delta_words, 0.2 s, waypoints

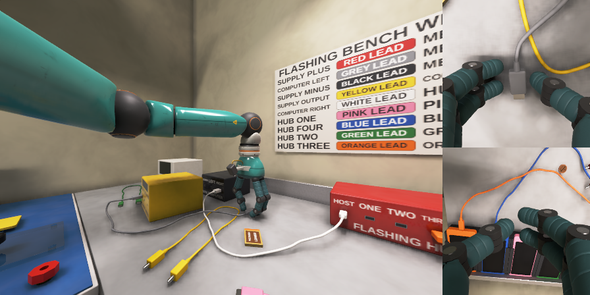R 479 -45 -25, 0 100 1, -85 0 53, 4, tips 0 -11 146, 12 10 147, -12 10 147. L 79 171 418, 0 100 0, -64 0 77, 25, tips 0 22 146, 12 -20 147, -12 -20 147. Base. Head 22 0. Camera 188, 0 0 100, 100 0 0

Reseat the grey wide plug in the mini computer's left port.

R right 0 open 1t500500500i500500500m500500500 L left 1 down 2 near 1 tipaway 0 close 10t500494500i500505500m500505500 B500500500 E499500
